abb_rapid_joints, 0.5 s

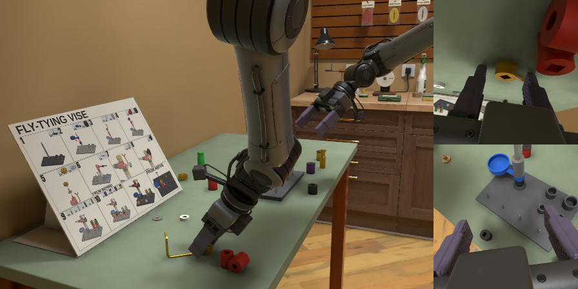R joints -54 -7 36 117 -66 -8 -11, 153 -257 174, 61 46 -64, 60 -80 0, 94. L joints 29 44 -110 91 28 -40 -105, 321 209 22, 57 -11 -82, 19 98 0, 48. Torso joints 704. Base. Camera 58 954 424, 29 -93 -24, -96 -29 -3
T_ROB_R: MoveAbsJ [-53.9,-7.2,36.2,116.7,-65.6,-8.0,-11.5], vmax, fine, tool0;
T_ROB_R: g_MoveTo 94.0;
T_ROB_L: MoveAbsJ [28.8,44.0,-110.4,91.0,28.4,-40.4,-104.9], vmax, fine, tool0;
T_ROB_L: g_MoveTo 48.4;
Set_torso [703.8];
Set_base [0.0,0.0,0.0];

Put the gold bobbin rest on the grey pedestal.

T_ROB_L: MoveAbsJ [28.6,43.7,-110.4,90.4,28.3,-40.3,-104.8], vmax, fine, tool0;
T_ROB_L: g_MoveTo 8.3;
Set_base [0.0,0.1,0.0];
